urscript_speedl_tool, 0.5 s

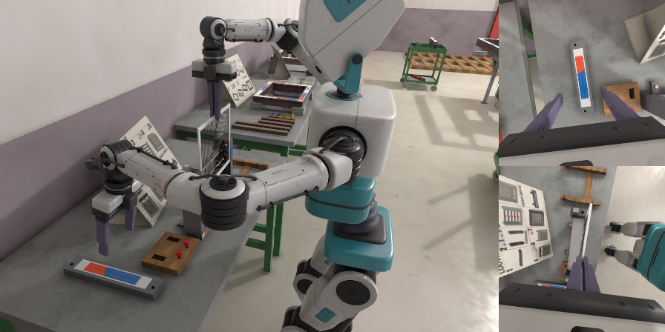R -102 370 1042, 0 100 0, 95 0 -31, 4. L -338 599 701, -19 98 6, 30 0 95, 95. Base. Camera 772, 1 47 88, 100 -2 0

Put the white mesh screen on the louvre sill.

speedl(in_tool([0.000, -0.001, 0.025, 0.00, 0.00, 0.00]), a=5) # right
rq_move(255) # right
speedl(in_tool([0.000, 0.000, 0.000, 0.00, 0.00, 0.00]), a=5) # left
rq_move(66) # left
set_base([0.000, 0.000, 0.000])
